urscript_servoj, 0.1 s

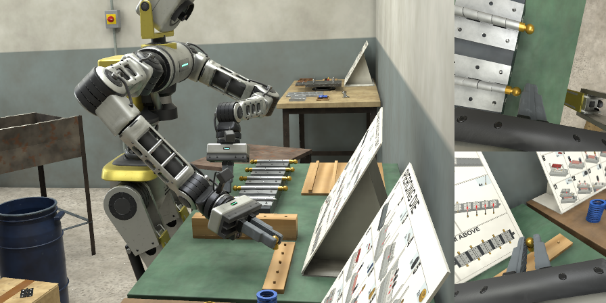R joints 53 93 -102 95 -40 -38 -34, 416 -619 72, 83 -44 -34, -47 -88 0, 13. L joints 62 0 -94 106 -122 74 15, 246 -153 40, -2 -35 -94, -100 3 1, 0. Torso joints 433. Base. Camera 541 -1776 511, -17 96 -22, 99 16 -5
servoj([0.9293, 1.6158, -1.7767, 1.6602, -0.7040, -0.6671, -0.5994]) # right
rq_move(225) # right
servoj([1.0892, -0.0053, -1.6476, 1.8439, -2.1363, 1.2892, 0.2596]) # left
rq_move(255) # left
set_torso([0.433])
set_base([0.000, 0.000, 0.0000])

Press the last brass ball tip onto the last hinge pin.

servoj([0.9443, 1.6913, -1.7182, 1.8644, -0.4805, -0.7350, -0.8418]) # right
rq_move(255) # right
servoj([1.0803, -0.0123, -1.6469, 1.8370, -2.1467, 1.2728, 0.2600]) # left
